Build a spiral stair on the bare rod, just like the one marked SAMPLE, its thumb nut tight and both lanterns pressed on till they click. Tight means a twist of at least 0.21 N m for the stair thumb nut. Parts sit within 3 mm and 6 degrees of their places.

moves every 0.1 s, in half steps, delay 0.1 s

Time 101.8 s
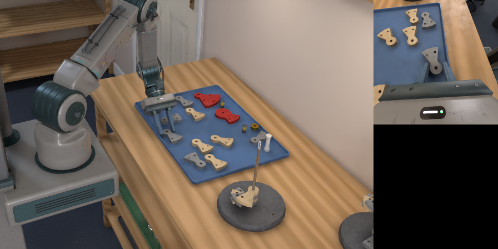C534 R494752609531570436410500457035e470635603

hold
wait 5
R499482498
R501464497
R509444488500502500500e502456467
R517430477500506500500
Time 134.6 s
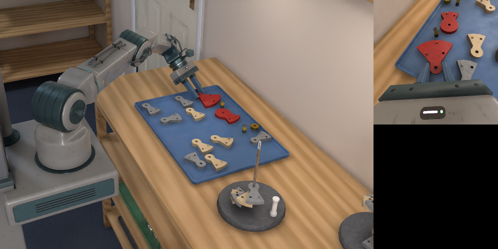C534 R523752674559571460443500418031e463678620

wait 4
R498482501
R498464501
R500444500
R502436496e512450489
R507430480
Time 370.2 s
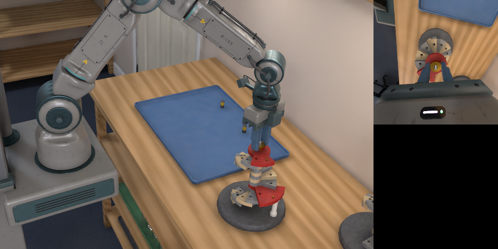C534 R555701523500600500575500566027e480602541

hold
R502502499500510500500
R502502499500518500500
R502502499500524500500
R502502499500528500500
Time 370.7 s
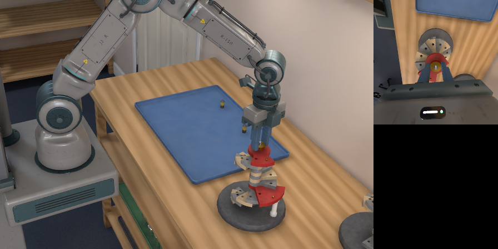C534 R555701523500600500580500559027e480603542

R502502499500528500500
R502502499500522500500
R502502499500512500500
hold
hold
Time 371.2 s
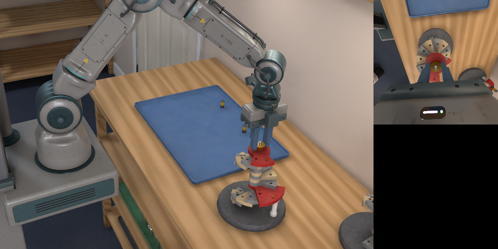C534 R555701524500600500591500542027e480603543

R502502499500508500500
R502502499500518500500
R502502499500526500500
R502502499500528500500
R502502499500526500500
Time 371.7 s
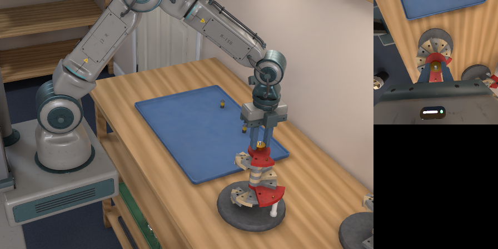C534 R556701524500600500595500532027e480603544

R502500499500522500500
hold
hold
R502500499500502500500
hold
hold
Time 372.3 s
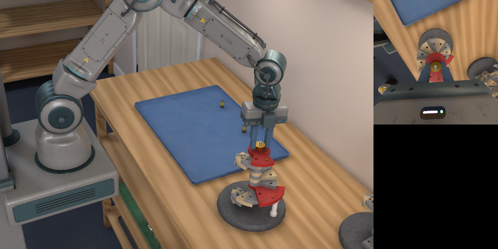C534 R556701524500600500598500517027e480603545

R502500499500500500505
R502500499500502500500
R502502499500510500500
R502502499500518500500
R502502499500528500500
R502500499500532500500
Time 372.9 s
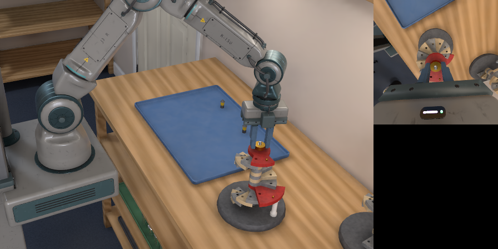C534 R556701524500600500600500508027e480604546

R502500499500530500500
R502500499500524500500
R502500499500514500500
R502500499500506500500
hold
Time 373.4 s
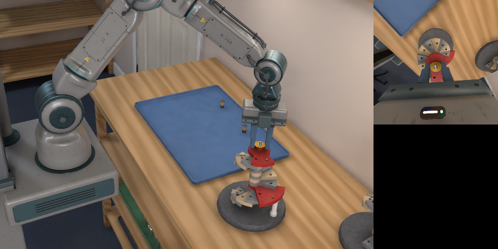C534 R556701524500600500599500488027e481604547

hold
R502500499500510500500
R501500497500520500500
R502500499500528500500
R502500499500532500500
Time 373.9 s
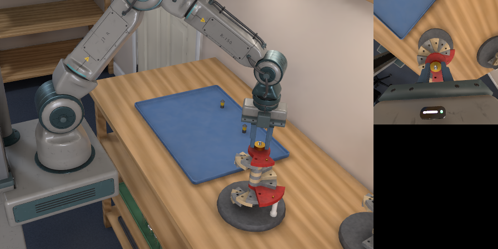C534 R556701524500600500598500479027e481604548

R502502499500530500500
R502502499500524500500
R502502499500514500500
R502502499500506500500
hold
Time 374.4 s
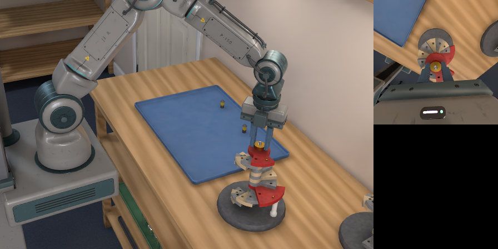C534 R556701524500600500592500460027e481605550

hold
R502502499500510500500
R502502499500520500500
R502502499500528500500
R502502499500532500500
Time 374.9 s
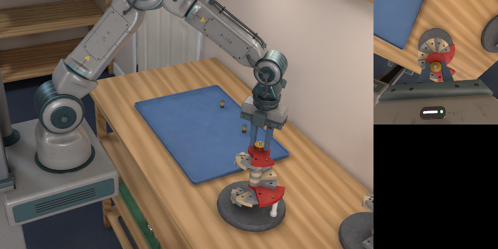C534 R556701524500600500587500451027e481605550

R502502499500530500500
R502502499500526500500
hold
R502502499500506500500
hold
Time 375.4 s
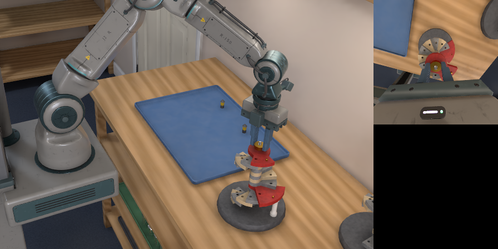C534 R556701524500600500576500435027e482606552

hold
R501502497500510500500
R501502497500520500500
R502502499500528500500
R500502500500532500500
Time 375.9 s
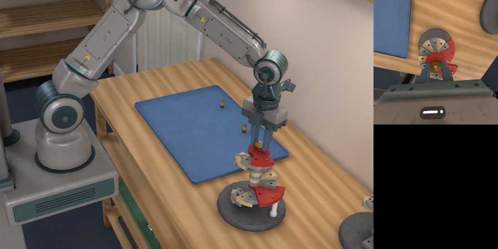C534 R556701524500600500569500428027e482606553

R500502500500530500500
R500502500500524500500
R499502498500514500500
R499502498500506500500
hold
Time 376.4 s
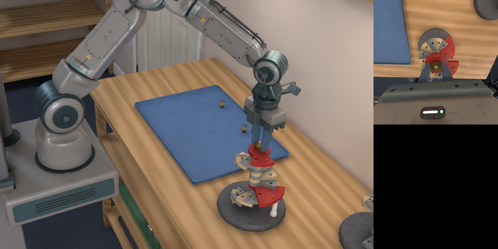C534 R556701524500600500553500415027e482607555

hold
R500502500500500500515
R500502500500500500508
R500500500500500500495
R500500500
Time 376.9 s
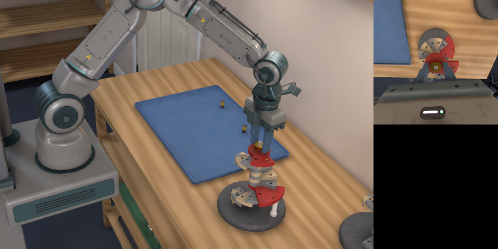C534 R556701524500600500553500415036e482607555

R500500500500488500500
R500500500500462500500
R500500500500434500500
R502498499500412500503
R502498499500402500500
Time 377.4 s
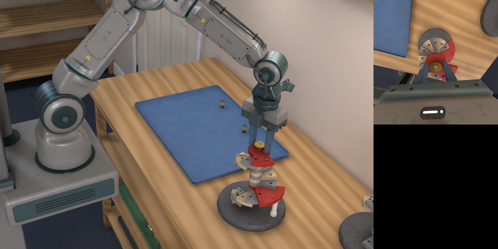C534 R556701524500600500579500439041e482606553

R500500500500398500494
R500500500500396500500
R500500500500396500500
R500500500500396500500
R500500500500396500500
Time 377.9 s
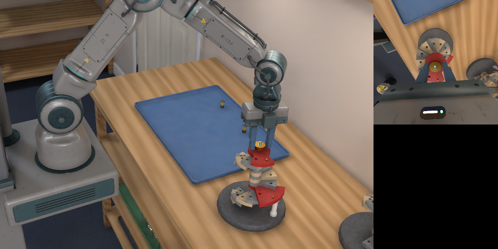C534 R556701524500600500596500529035e480604545

R498500501501396502500
R499500498501396502500
R500498500500396500500
R500498500500398500500
R500500500500398500500
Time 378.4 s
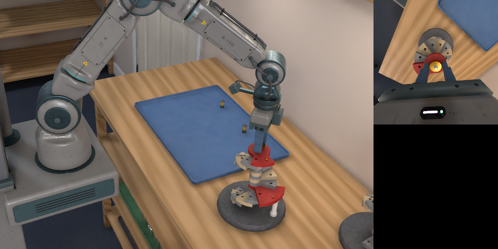C534 R556701523500600500530500595035e479602537

R502500499500396500500
R499500498500396500500
R500500500500396500500
R500500500500396500500
R500500500500396500500
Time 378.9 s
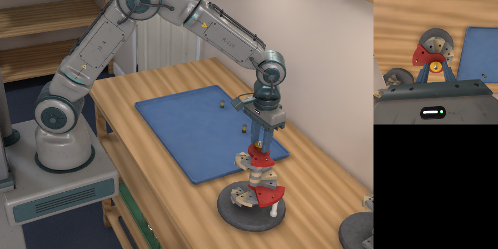C534 R556701522500600500439500579035e479601531

R498500501500396500500
R500500500500396500500
R499500498500398500500
R499500498500398500500
R498500501500406500500
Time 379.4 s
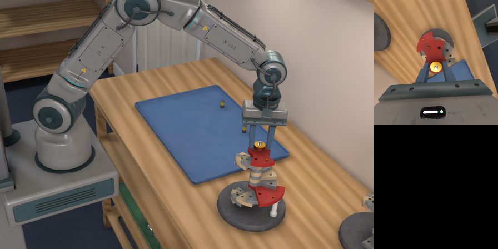C534 R557701523500600500400500495035e478601524

R500500500500422500500
R500502500500448500500
R500502500500476500500
hold
hold
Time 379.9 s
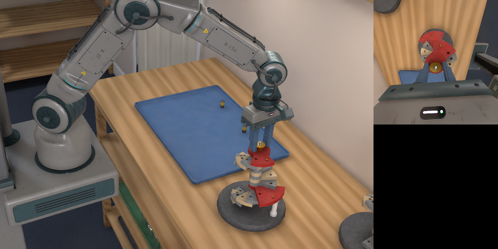C534 R557701523500600500415500447035e478602520

R500498500500500500495
hold
R500500500500500500495
hold
R500500500500500500495
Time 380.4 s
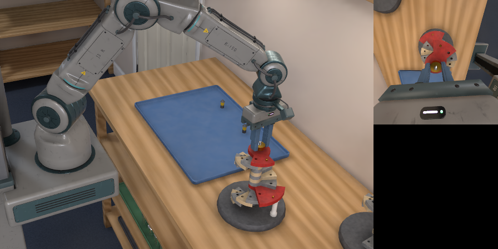C534 R557701523500600500415500447027e478602520

hold
R500500500500504500500
R500500500500524500500
R500500500500550500500
R500500500500572500500
R500500500500586500500
R502500499500580500500
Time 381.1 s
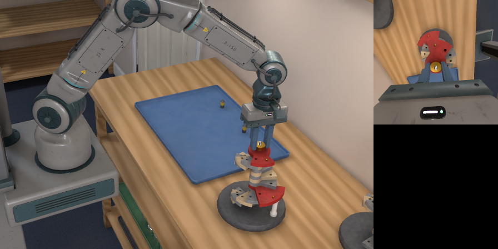C534 R557701523500600500403500477027e478602522

R502500499500562500500
R502500499500536500500
hold
hold
R502500499500514500500
